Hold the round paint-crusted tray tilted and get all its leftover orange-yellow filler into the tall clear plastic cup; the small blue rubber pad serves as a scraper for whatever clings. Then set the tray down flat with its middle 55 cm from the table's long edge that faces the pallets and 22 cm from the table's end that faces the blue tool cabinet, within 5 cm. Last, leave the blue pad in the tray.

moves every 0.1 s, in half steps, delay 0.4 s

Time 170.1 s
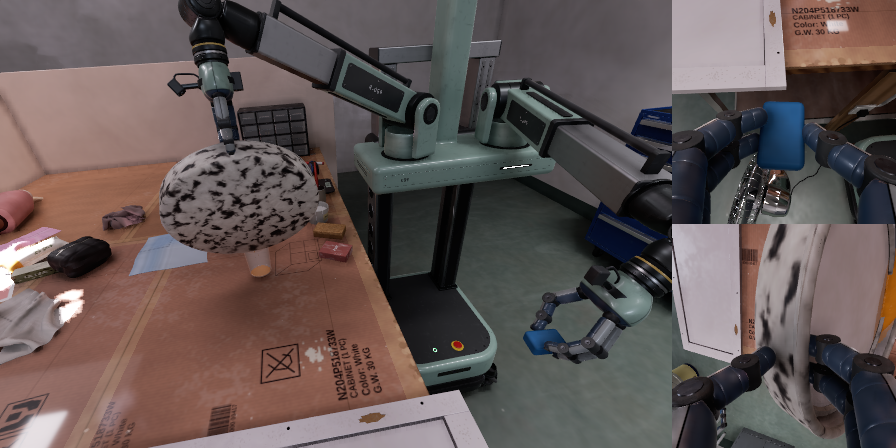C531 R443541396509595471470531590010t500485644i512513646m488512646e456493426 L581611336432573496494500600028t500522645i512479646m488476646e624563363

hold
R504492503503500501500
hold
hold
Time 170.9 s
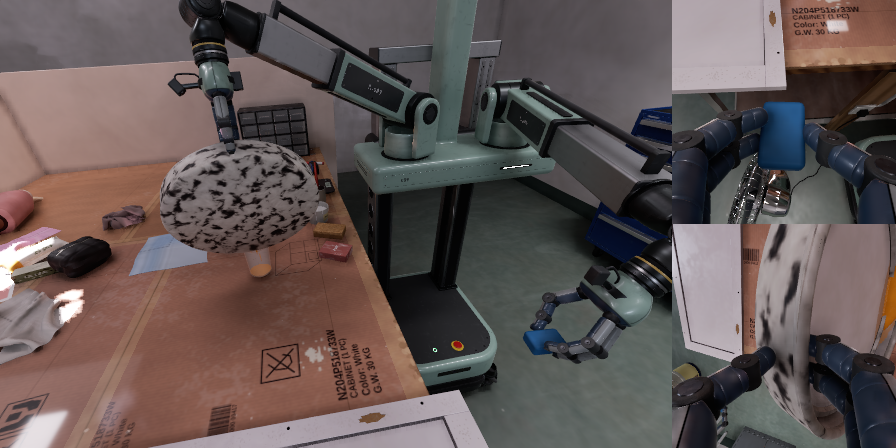C531 R443541396510595470470532590010t500485644i512513646m488512646e456493427 L581611336432573496494500600028t500523645i512480646m488476646e624563363

R497488515497500499500
R497486515497500499500
R496486518497500499500
R496486518497500499500
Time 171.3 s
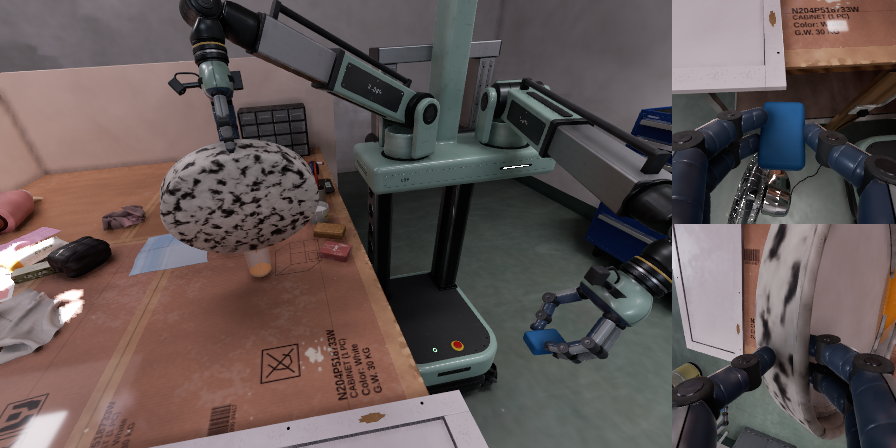C531 R442541397510595469471533590010t500485644i512513646m488512646e456493428 L581611336432573496494500600028t500523645i512480646m488476646e624563363

R496486518496500500500
R498488517496500500500
R498488517496500500500
R498488517495500498500
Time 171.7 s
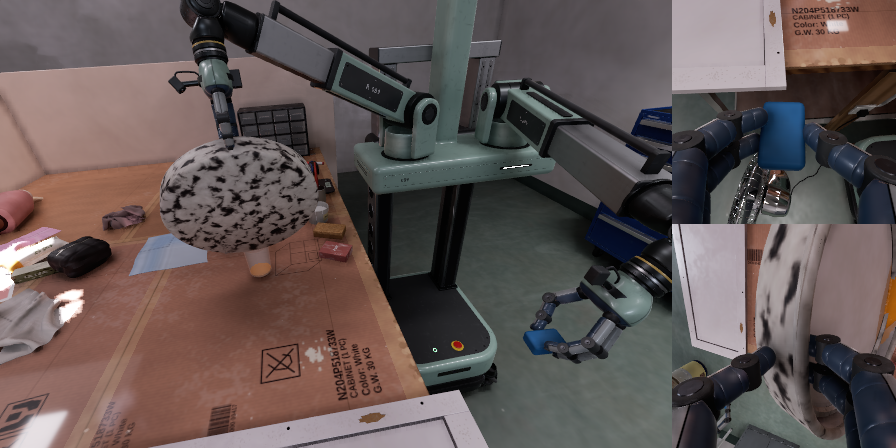C531 R441540399511593466471536589010t500485644i512513646m488512646e455493431 L581611336432573496494500600028t500523645i512480646m488476646e624563363

R498488517495500498500
R498488517495500498500
R498488517495500498500
R497490515494500497500
